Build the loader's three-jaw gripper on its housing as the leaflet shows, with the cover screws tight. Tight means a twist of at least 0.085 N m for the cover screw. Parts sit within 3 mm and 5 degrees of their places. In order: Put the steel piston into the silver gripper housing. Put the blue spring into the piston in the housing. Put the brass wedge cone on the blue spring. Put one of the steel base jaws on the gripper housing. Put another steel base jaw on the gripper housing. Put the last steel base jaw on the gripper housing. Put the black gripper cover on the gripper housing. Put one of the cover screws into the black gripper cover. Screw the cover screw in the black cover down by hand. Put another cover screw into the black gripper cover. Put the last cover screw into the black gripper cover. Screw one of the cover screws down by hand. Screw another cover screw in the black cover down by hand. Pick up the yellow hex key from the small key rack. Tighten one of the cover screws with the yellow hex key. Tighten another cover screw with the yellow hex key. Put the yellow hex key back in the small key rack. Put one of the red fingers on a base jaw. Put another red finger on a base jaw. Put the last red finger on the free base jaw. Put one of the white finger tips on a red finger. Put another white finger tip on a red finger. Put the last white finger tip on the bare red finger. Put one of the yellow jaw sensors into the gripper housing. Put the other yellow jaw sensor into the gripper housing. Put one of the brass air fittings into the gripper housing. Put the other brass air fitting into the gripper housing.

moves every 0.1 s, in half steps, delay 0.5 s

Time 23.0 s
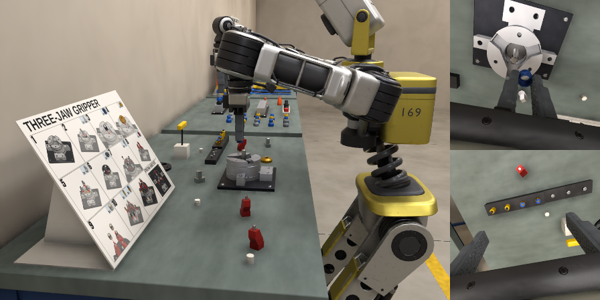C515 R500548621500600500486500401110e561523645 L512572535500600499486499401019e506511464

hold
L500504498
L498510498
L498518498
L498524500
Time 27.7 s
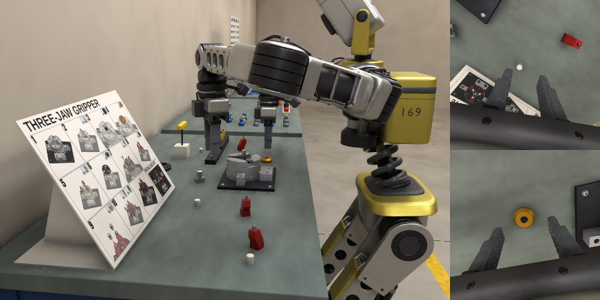C515 R536587580500600500485500401062e564532647 L492568491500600500531500405036e520515424

R495540503
R498538502
R500532500
R500522500
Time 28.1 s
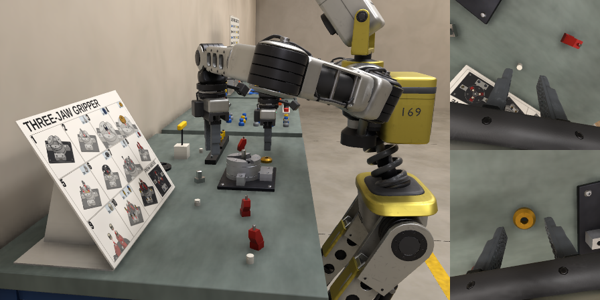C515 R535590580500600500485500401054e564533647 L492568491500600500531500405036e520515424

R500512500
hold
hold
hold
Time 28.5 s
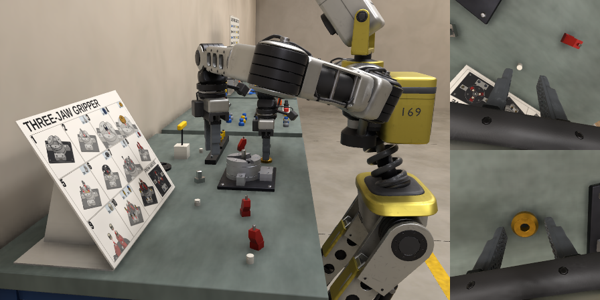C515 R534598581501600500485500401054e564536647 L492568491500600500531500405036e520515424

R500498500500500500460
R500500500500500500460
R500500500500500500460
R500500500500500500490
R500500500500500500490
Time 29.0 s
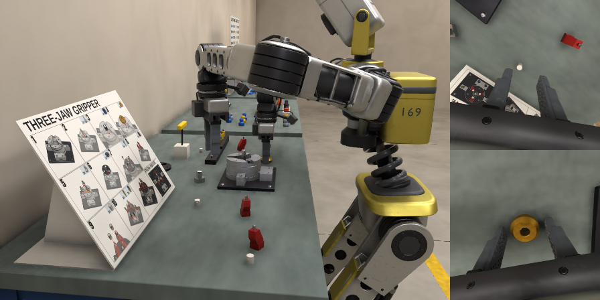C515 R534600581500600500485500401054e564538646 L492568491500600500531500405036e520515424

R500500500500500500490
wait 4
R496482497
R495462497
R491442494
R492428490
R491420486e482458490
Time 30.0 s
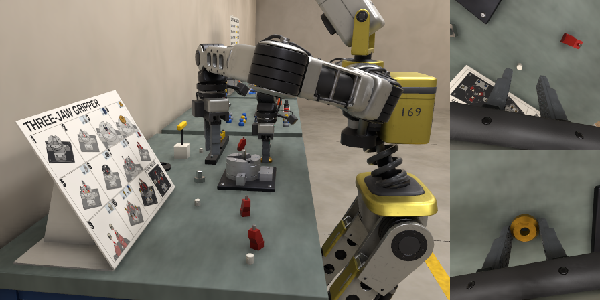C515 R534600581500600500485500401038e564538647 L492568491500600500531500405036e520515424

R489420482 Le502494502
R482430468
R477444454
R469464439
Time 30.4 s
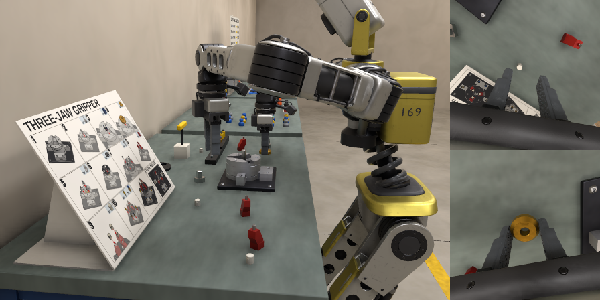C515 R533591580500600500485500401038e563535646 L492568491500600500531500405036e520515424

R467482430
R468492426
R468496424
R468500424
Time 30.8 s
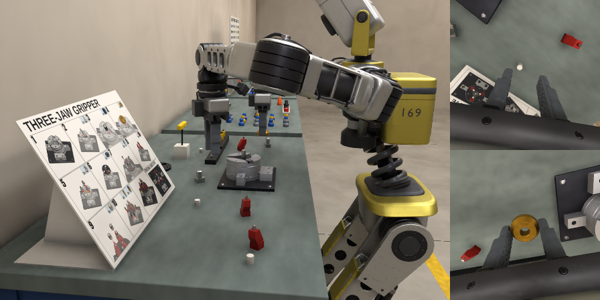C515 R529574573500600500486500401038e553525641 L492568491500600500531500405036e521514424

R468504424
R466510426
R467516430
R476522448
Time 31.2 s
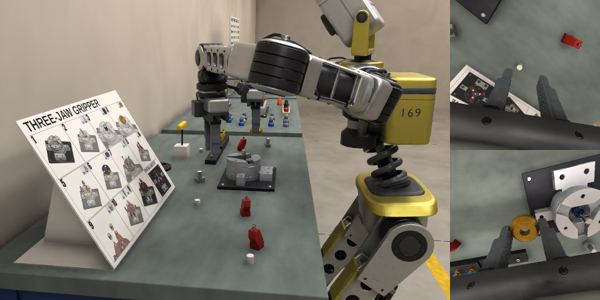C515 R523571559501600500485500401038e542522631 L492568491500600500531500405036e521514424

R484526468
R491516486
hold
hold
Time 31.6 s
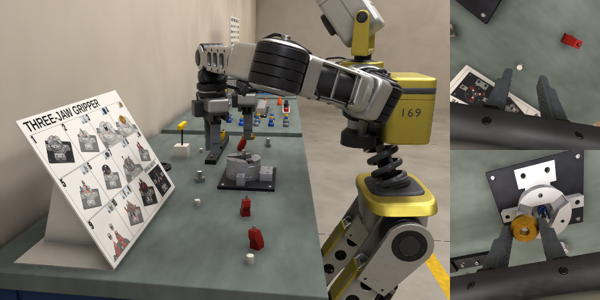C515 R515573541501600500485500401038e528522612 L492568491500600500531500405036e521514424

hold
hold
R502500502
R501502504
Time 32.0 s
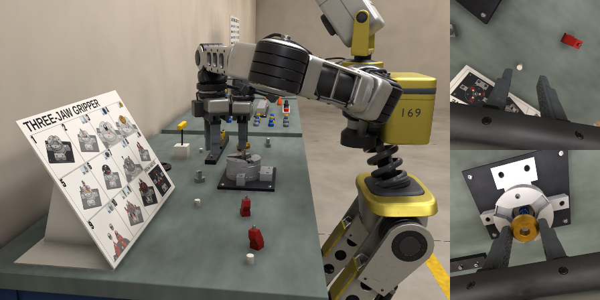C515 R513577537500600500485500401038e526524608 L492568491500600500531500405036e521514424

R501504504
R502508502
R502508500
R502508500
R500508500
R500508500
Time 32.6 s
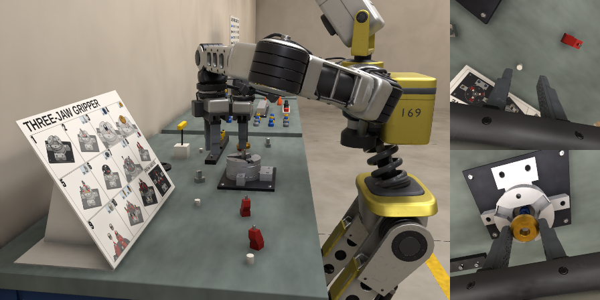C515 R513577537500600500485500401038e526524608 L492568491500600500531500405036e521514424

R500506500
R500504500
hold
hold
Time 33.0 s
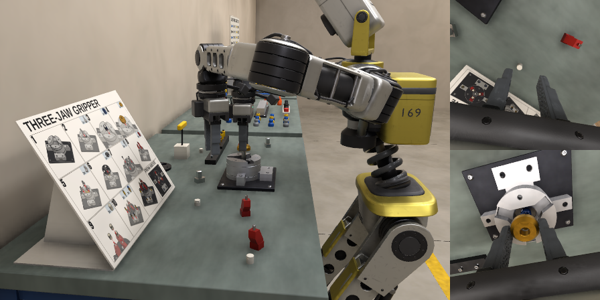C515 R513579538500600500485500401038e526525609 L492568491500600500531500405036e521514424

hold
R502502500
R502506500
R502510500
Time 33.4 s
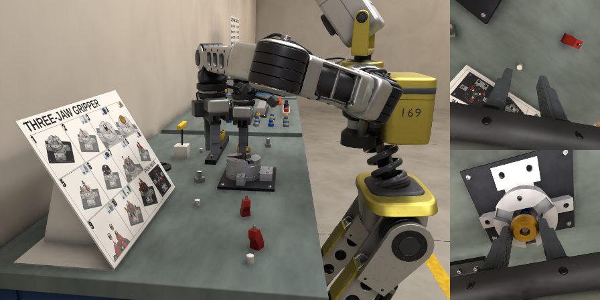C515 R513580538500600500485500401038e526526609 L492568491500600500531500405036e521514424

R502512500e500498500
R502514500
R500512500
R500510502
R500506502
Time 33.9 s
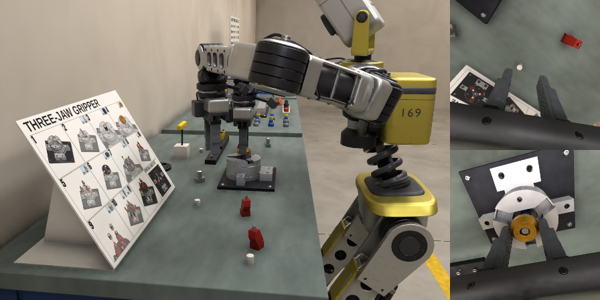C515 R513581537500600500485500401038e526527609 L492568491500600500531500405036e521514424

R500504500
hold
hold
R500500500500500500514
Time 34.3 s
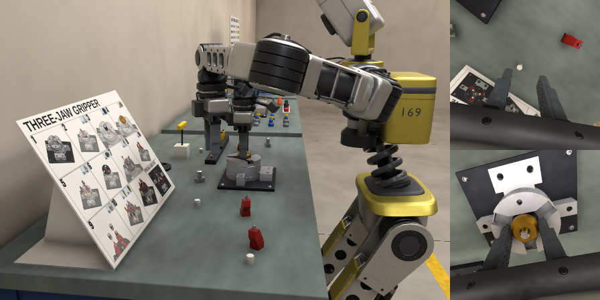C515 R513584537500600500485500401038e526527609 L492568491500600500531500405036e521514424

hold
hold
hold
hold
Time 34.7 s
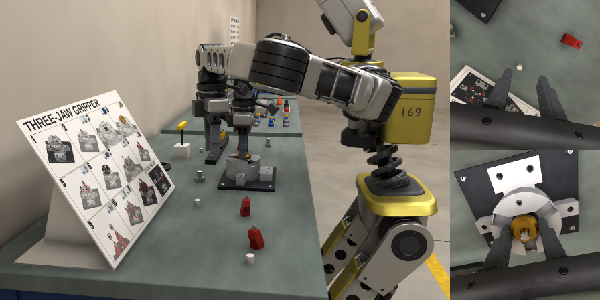C515 R513584538500600500485500401038e526527609 L492568491500600500531500405036e521514424

hold
R500482500500500500503 L498500508
R500462502500500500495 L497502516500498500500
R502440511 L495504525500496500500
R506432520500500500493 L494502531500494500500
R510450531500510500500 L493500535500494500500
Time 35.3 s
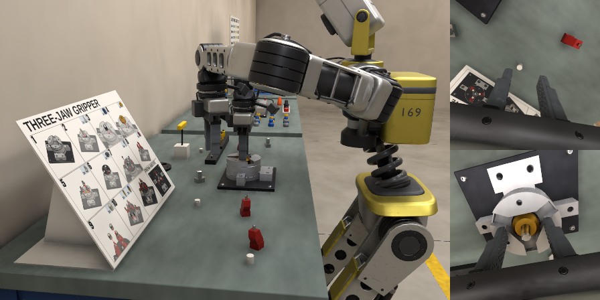C515 R513584538500600500485500401052e526527609 L492568491500600500531500405036e521514424

R512476543500522500500 L491502535500494500503
R516494560500530500500 L491504535500494500500
R522500572500532500497 L491506535500494500497
R525504578500532500507 L493508535500494500500
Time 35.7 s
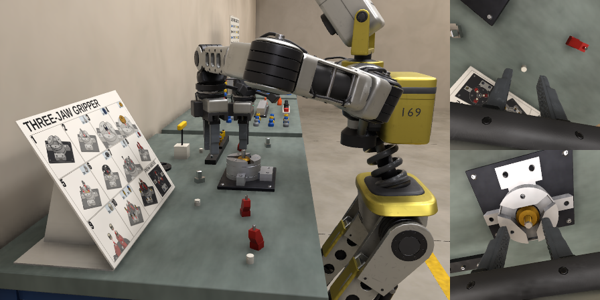C515 R514575539500600500485500401045e526524610 L491568495500600500533500405036e519514427

R525504578500532498500 L491508533500494500500
R525504578500532498500e565502564 L492508531500494500500
R525502578502532500497 L491512533502494500500
R525504578502532500500 L493514533502494500500
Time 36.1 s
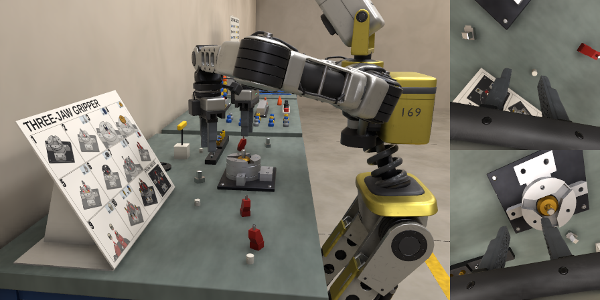C515 R518570552500600500466499406042e534521622 L489569503500600500537500407036e514513435

R525506578500532498506 L494514531500496500500
R525508578500532498500 L492514529500496500503
R525506578500532500500 L492514531500494500500
R525504580500532500500 L492514531500494500496
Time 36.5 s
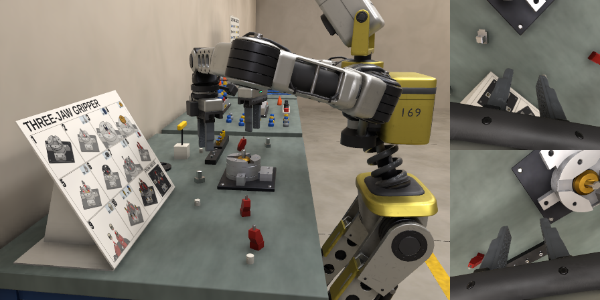C515 R522571567500600499447499415042e544522633 L488571509500600500541500409034e511513440

R524504582500532500497 L492514531500494502495
R525504580502532498500 L492514531500494502500e492498531
R525504578502532498500 L494516531500494500500
R524504572500532500500 L492520529
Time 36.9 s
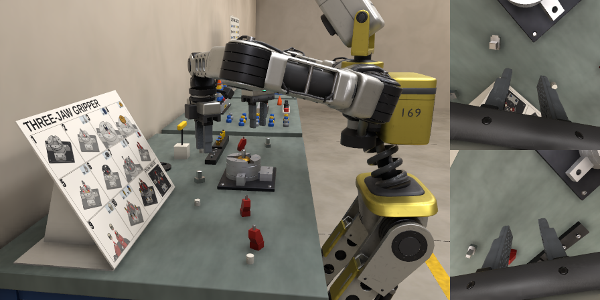C515 R528572584500600500428500431038e561525645 L486574516500600500545500410037e509515447

R521506566500532500500 L493524527500496500500
R520516563502528500500 L493524523
R518530563502522500497 L494528519
R516546560500520500500 L495532515
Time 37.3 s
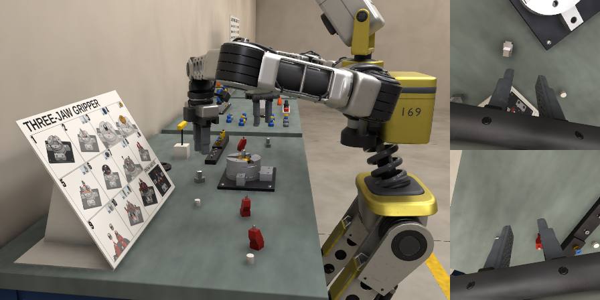C515 R533573602500600500413500450035e581528652 L484577523500600500549500413032e507515454

R515554558500520500500e548514493 L496532511
R511548547502516500500 L496526507
R507534534500510500500 L496518507
R503518517500506500500
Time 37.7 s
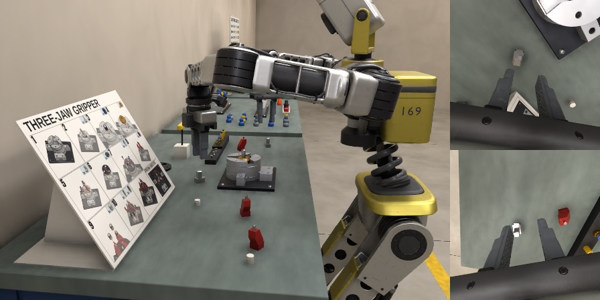C515 R538576616500600500405500470035e598531653 L483582529500600500551499414032e505518460

hold
R500500500
hold
L500502500502500500503
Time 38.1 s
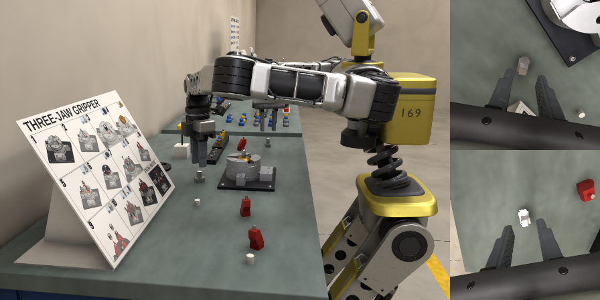C515 R541587628500600500401500484032e609533651 L482589531500600500551500414032e504522464

L500508500
L500516500500500500493
L500526500
L500532500500500500491
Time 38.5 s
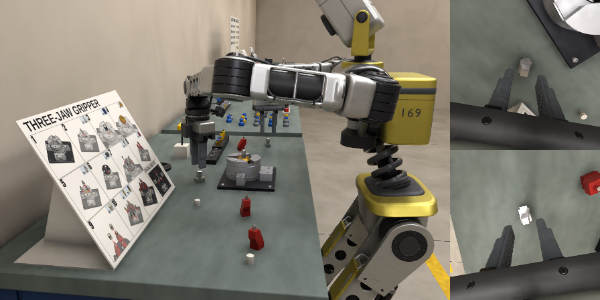C515 R541588629500600500401500485032e609533651 L482589531500600500551500414032e504522464

L500528498
L500520500
L500510500
hold
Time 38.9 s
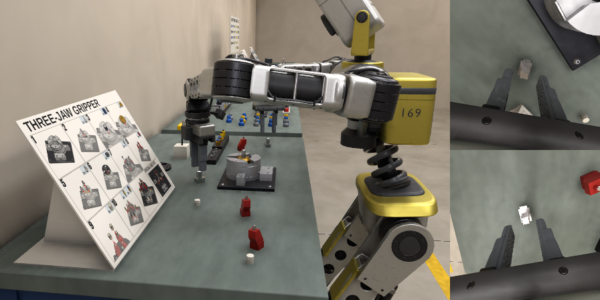C515 R541587629500600500401500485032e610533651 L482592531500600500551500414028e504524464

hold
L500500500500500500474
hold
hold
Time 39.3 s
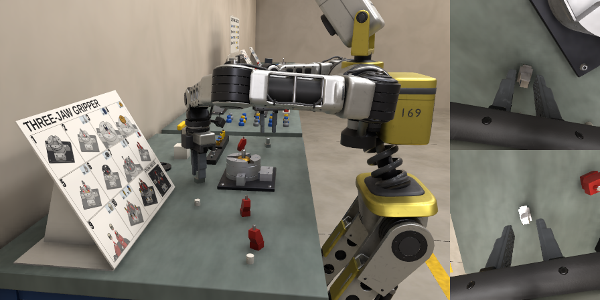C515 R541587629500600500401500485032e610533651 L482597531500600500551500414026e503526464

hold
hold
hold
L500486502e502484500
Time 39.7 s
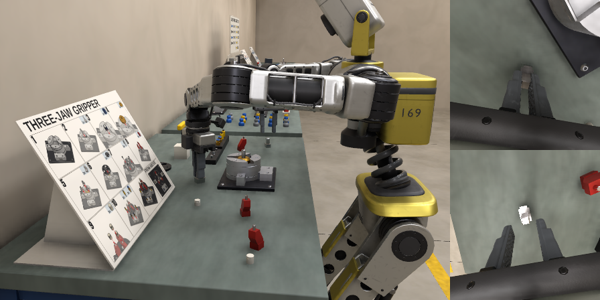C515 R541587629500600500401500485032e610533651 L482597531500600500551500414011e503526464

L502468502
L502448502
L502438500
L502432500
L506434499500502500500
L516448501500510500500
L524464505500518500500
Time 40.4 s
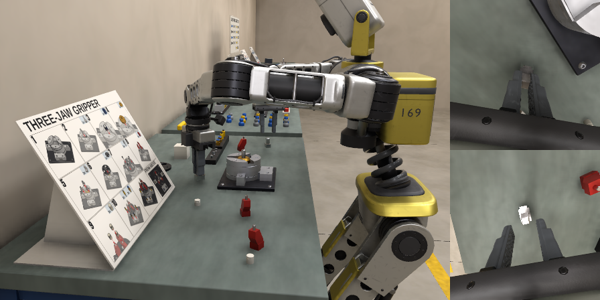C515 R541587629500600500401500485032e610533651 L482594532500600500551500414011e504524464

L527480509500526500500
L531490510500532500500
L536496511500534500500
L538498512498534500500
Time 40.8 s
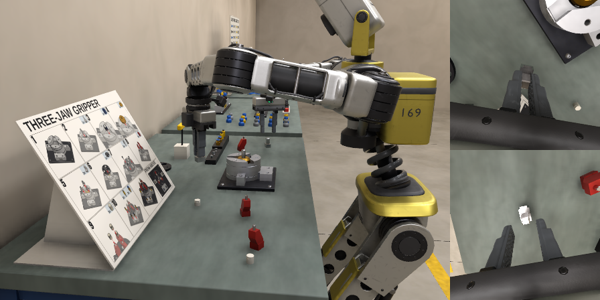C515 R541587629500600500401500485032e610533651 L483578532500600501549501413011e505516463

L540500512498534498500
L538500512500534498500
L535500511500532500500
L533502511500532500500
